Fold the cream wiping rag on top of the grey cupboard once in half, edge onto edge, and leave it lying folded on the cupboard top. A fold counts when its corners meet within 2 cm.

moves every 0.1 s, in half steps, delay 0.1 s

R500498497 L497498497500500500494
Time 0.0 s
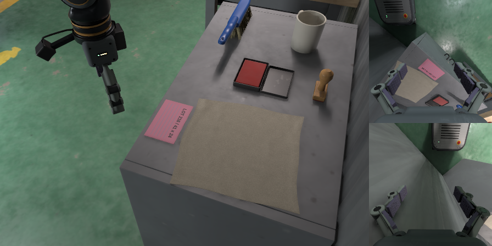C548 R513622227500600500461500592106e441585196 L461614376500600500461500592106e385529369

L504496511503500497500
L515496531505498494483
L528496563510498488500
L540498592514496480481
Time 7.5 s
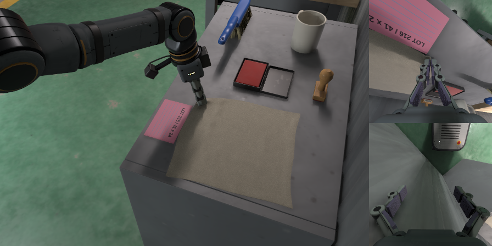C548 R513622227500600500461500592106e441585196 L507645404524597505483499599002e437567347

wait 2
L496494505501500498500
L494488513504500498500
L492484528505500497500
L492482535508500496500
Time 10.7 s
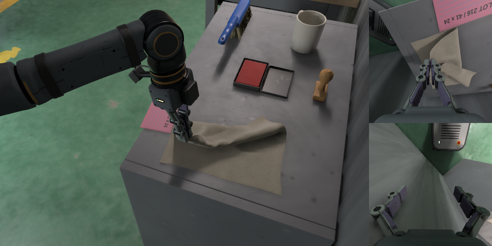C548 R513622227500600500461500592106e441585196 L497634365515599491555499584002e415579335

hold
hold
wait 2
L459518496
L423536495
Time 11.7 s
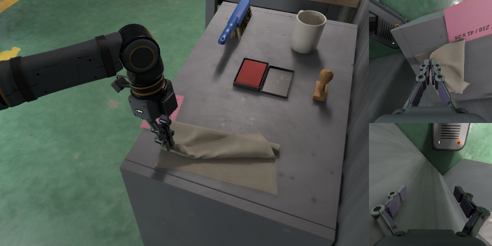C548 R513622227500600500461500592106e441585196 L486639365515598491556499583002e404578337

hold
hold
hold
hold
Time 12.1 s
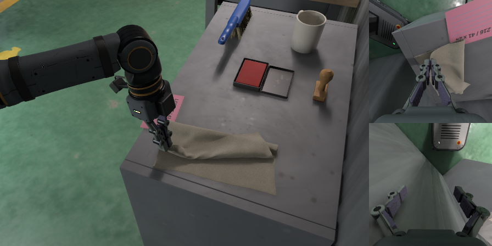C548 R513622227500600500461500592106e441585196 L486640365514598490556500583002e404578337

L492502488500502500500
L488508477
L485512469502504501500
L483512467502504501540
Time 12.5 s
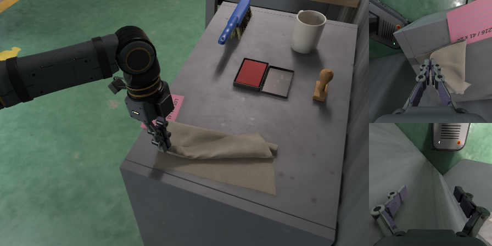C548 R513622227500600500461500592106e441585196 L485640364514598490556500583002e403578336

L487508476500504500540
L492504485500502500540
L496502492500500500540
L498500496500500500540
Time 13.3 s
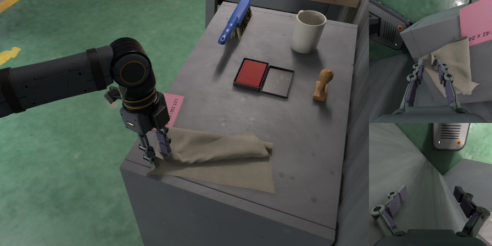C548 R513622227500600500461500592106e441585196 L483642359514599491558500582037e401579333

hold
L498500499
L498506496
L496514492
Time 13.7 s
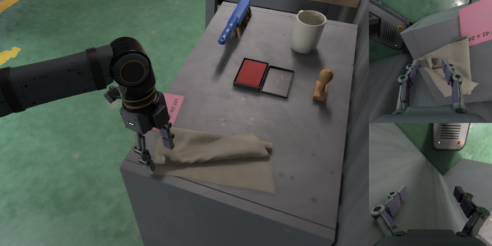C548 R513622227500600500461500592106e441585196 L483642360514599490558500582056e401579333

L489514483
L479510472500500500489
L471502463
L468498457501500498475
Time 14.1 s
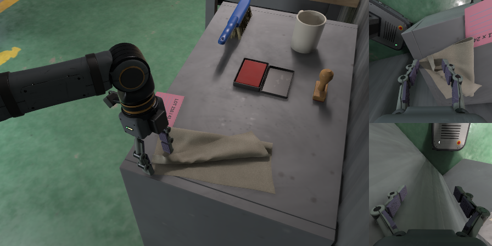C548 R513622227500600500461500592106e441585196 L482644358514599490558500582056e400579332

L468496460
L474498465
L482504477
L490510487
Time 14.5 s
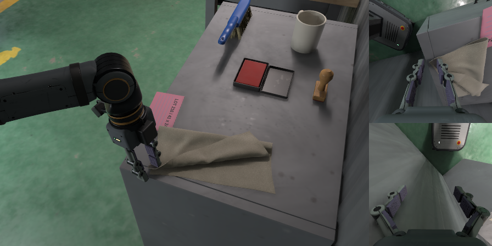C548 R513622227500600500461500592106e441585196 L478644352515599491558499582030e393579329

hold
hold
hold
hold
L513466503498492499494
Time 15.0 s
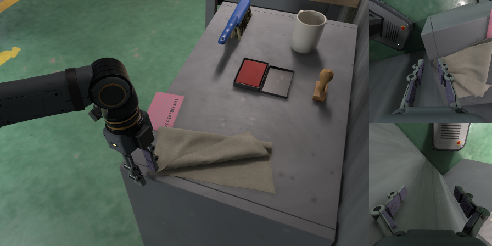C548 R513622227500600500461500592106e441585196 L477645350515599491558499582031e392579328

L532432511498482496500
L566416527498474493500
L593426539496470492500
L613448546496470492500
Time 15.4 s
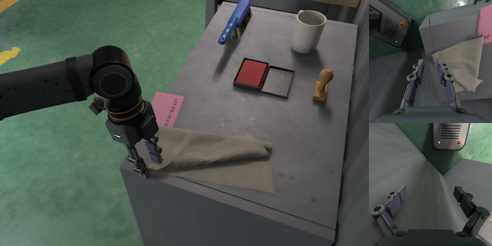C548 R513622227500600500461500592106e441585196 L481638352517598492552498586031e394578331

L626464549498470490500
L629476552498470490500
L629486552498470490500
L629494552498470490500
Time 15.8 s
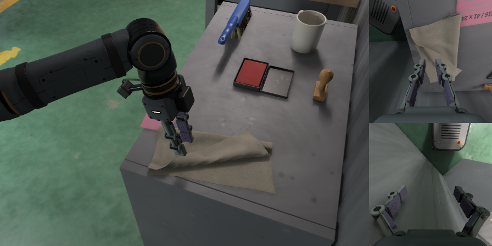C548 R513622227500600500461500592106e441585196 L499631360522597492537499593025e411580332

L629502552496470489500
L629512552498470487500
L626518549498472487500
L609520542498474490500
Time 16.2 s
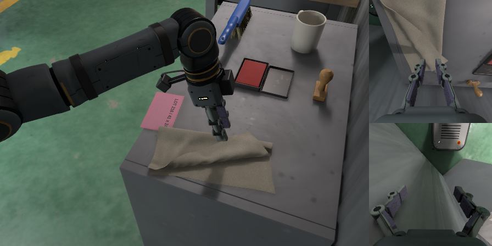C548 R513622227500600500461500592106e440585196 L520632368528596493522500598025e432577333

L585518533499480492500
L551512520
hold
hold
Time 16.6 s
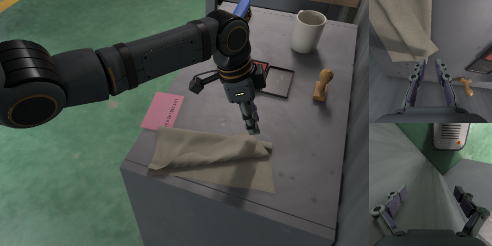C548 R513622227500600500461500592106e440585196 L535635374533594495510502599025e447570335

L497498500501498498500
hold
hold
hold
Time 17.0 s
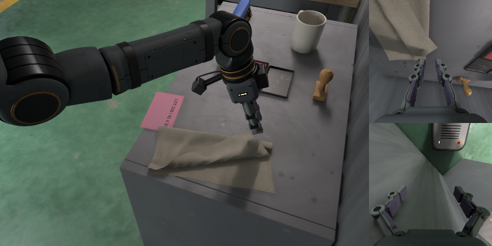C548 R513622227500600500461500592106e440585196 L536635375534594496509501600025e448569335

hold
L494500500500494503497
L489502501500488506500
L485508503501480508500
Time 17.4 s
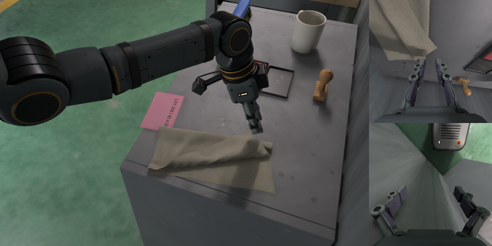C548 R513622227500600500461500592106e440585196 L536635375533594497507501600025e448569335

L483516504501474511500
L485526503501470514500
L487532502501472514500
L492536501502480510500
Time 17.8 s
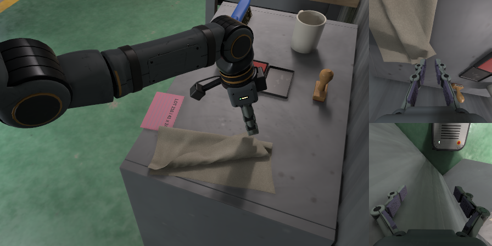C548 R513622227500600500461500592106e440585196 L534638376527596501494501600022e449569334

L496536499502488504500
L498530499
L497524497500498500500
L496514499
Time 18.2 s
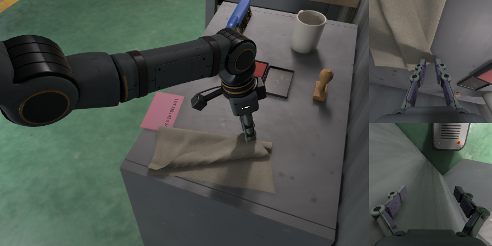C548 R513622227500600500461500592106e440585196 L533644376524597503487500599022e452568333

hold
hold
hold
hold
L497506497500500500490
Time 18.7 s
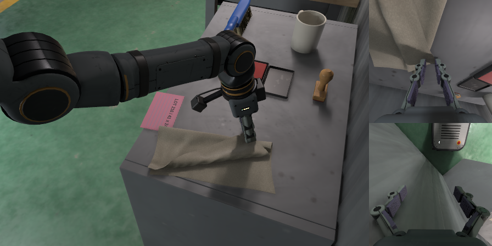C548 R513622227500600500461500592106e441585196 L533645376524597503487500599022e453567333

L497506497500500500490
L497506497500500500490
hold
L497506500502500501492
L496504502502500501494
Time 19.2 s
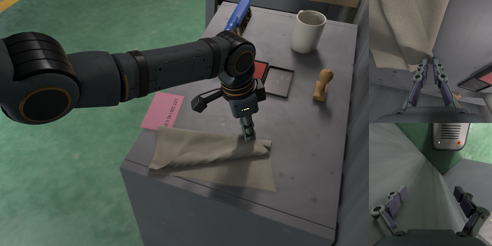C548 R513622227500600500461500592106e441585196 L533645376525597503487501599012e453567333

hold
hold
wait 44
L495486496
L494466492500498503500
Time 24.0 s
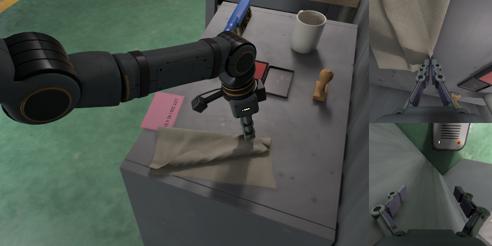C548 R513622227500600500461500592106e441585196 L533645376524597503486500599003e453567333

L491438482499498504500
L491414474499496507500
L485404459499496507500
L486408446499496507500
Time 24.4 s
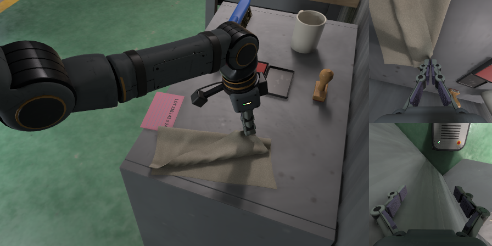C548 R513622227500600500461500592106e440585196 L533638374523597503485500599003e450570332

L500440429498496509500
L517478418498496509500
L530518412498494509500
L533540418498494509500
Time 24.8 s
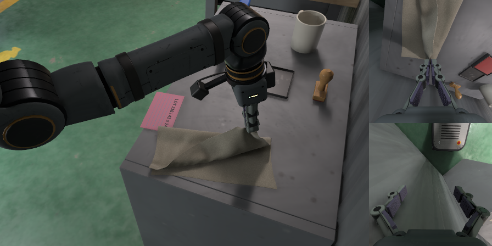C548 R513622227500600500461500592106e440585196 L532627365519598504483500599003e448573327

L523538441
L513522466
hold
hold
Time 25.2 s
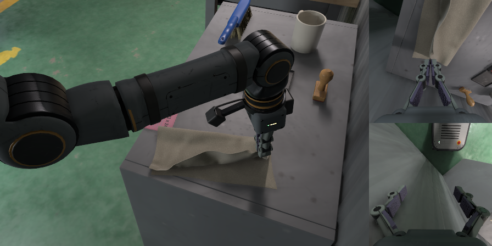C548 R513622227500600500461500592106e440585196 L537633354515599503480500598003e453572320

hold
hold
hold
hold
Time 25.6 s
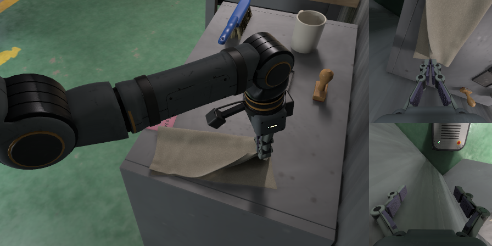C548 R513622227500600500461500592106e440585196 L537633354515599503480500598003e454572320

hold
L501506490
L504516483
L513532469
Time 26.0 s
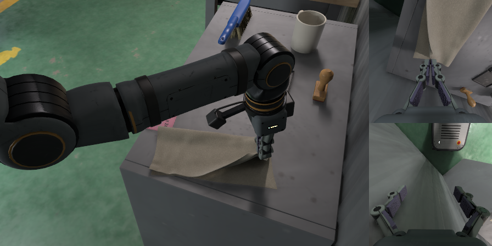C548 R513622227500600500461500592106e440585196 L537634354515599503480500598003e454572320

L517540462499498502500
L517540462
L514532468499498502540
L508520478500500500540
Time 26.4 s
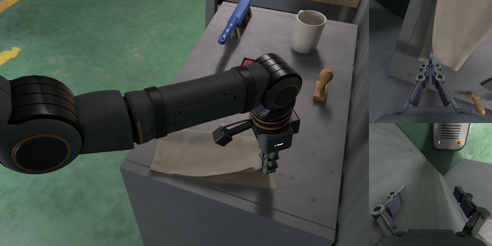C548 R513622227500600500461500592106e440585196 L540640348514599503480500598003e456571318

L502508488501500498540
L498500496501500498540
L498498499498500499534
L498498499
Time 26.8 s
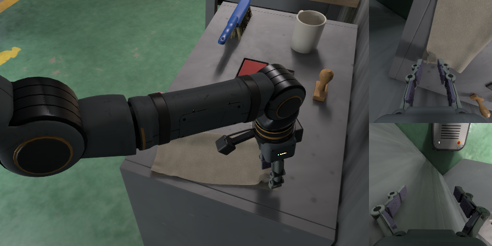C548 R513622227500600500461500592106e440585196 L541642347514599503480500598042e458570316

L498498499500500500500
hold
hold
hold
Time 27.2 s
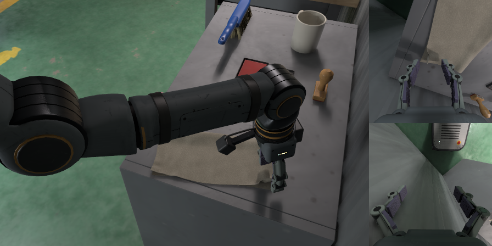C548 R513622227500600500461500592106e440585196 L541642347514599503480500598056e458570317

L498500499
L500508497
L504514495
L513514485
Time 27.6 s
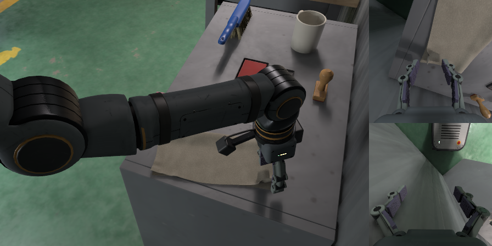C548 R513622227500600500461500592106e440585196 L541643346514599503480500598056e458570317

L520508473500500500488
L521500457
L516496450500500500475
L509494452
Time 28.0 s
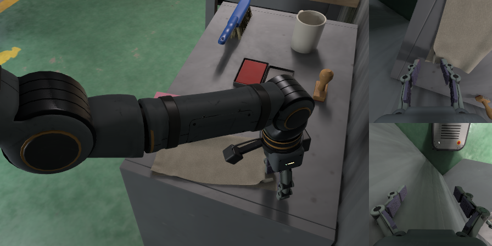C548 R513622227500600500461500592106e440585196 L544644342514599503480500598044e461568316

L504498459
L502502473
L502508486
hold
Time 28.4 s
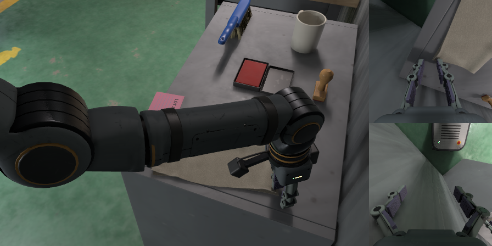C548 R513622227500600500461500592106e440585196 L545645336514599503480500598031e461568312

hold
hold
hold
L491460511498500499520
L484422525
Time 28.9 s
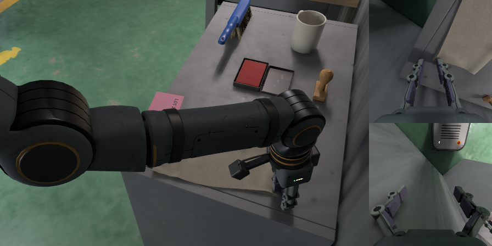C548 R513622227500600500461500592106e440585196 L545645336514599503480500598031e462567312

L469394552
L454392573
L443402593
L437414606
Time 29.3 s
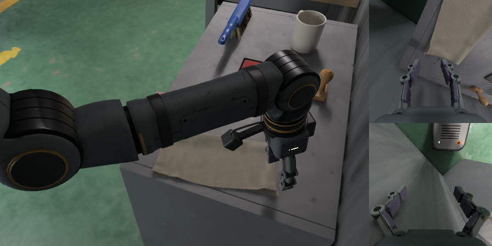C548 R513622227500600500461500592106e441585196 L541630344515599502479501598051e457571313

L434428615
L432440621
L430452624499500502500
L430464624
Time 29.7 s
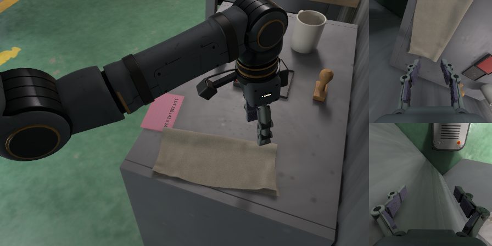C548 R513622227500600500461500592106e441585196 L531620361515599502479501598051e451573324

L438476607
L449486585
L468492554
hold
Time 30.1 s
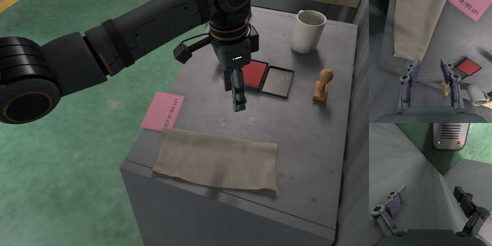C548 R513622227500600500461500592106e440585196 L522616378514599501480502598051e444570336

hold
hold
hold
hold
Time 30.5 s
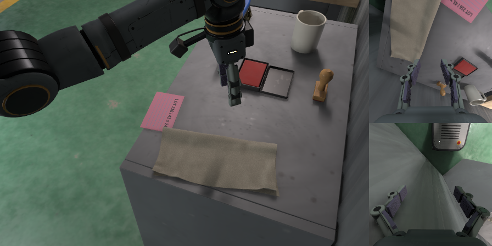C548 R513622227500600500461500592106e440585196 L521616380514599502480501598051e443570339

hold
hold
hold
hold
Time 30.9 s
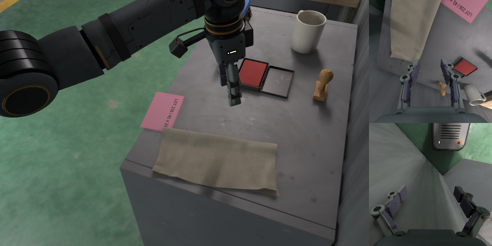C548 R513622227500600500461500592106e440585196 L521616380514599502479501598051e443570339

hold
hold
